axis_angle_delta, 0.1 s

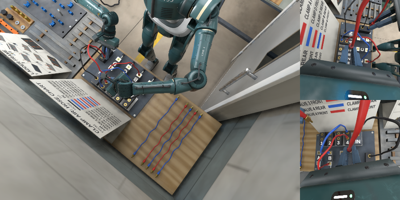R 448 -96 225, 59 12 -80, 19 -98 0, 13. L 538 33 268, -5 -62 -79, -100 7 0, 12. Base. Camera 640 366 1208, -15 -12 -98, -62 79 0

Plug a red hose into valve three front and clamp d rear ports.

right position: -0.1 -0.4 -3.4; rotation: 0.00 0.00 -1.00 4.0; gripper: 0.0
left position: 0.3 -0.7 -4.0; rotation: 0.12 -0.15 -0.98 2.5; gripper: 0.0
base: 0.0 0.0 0.0
